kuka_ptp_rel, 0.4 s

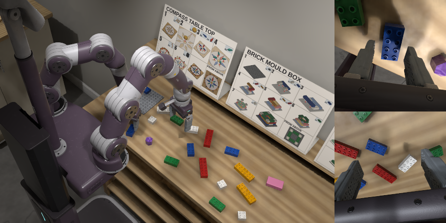R joints 4 27 6 114 0 33 6, 424 -213 193, 0 0 -100, 18 98 0, 94. L joints -33 28 42 99 0 11 -126, 332 12 48, 0 0 -100, 36 -93 0, 48. Torso joints 805. Base. Camera -405 -883 1448, 49 44 -75, 69 -73 2

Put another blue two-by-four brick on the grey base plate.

L: PTP_REL {A1 -0.22, A2 4.16, A3 0.57, A4 -3.17, A5 -0.06, A6 -1.40, A7 1.57}
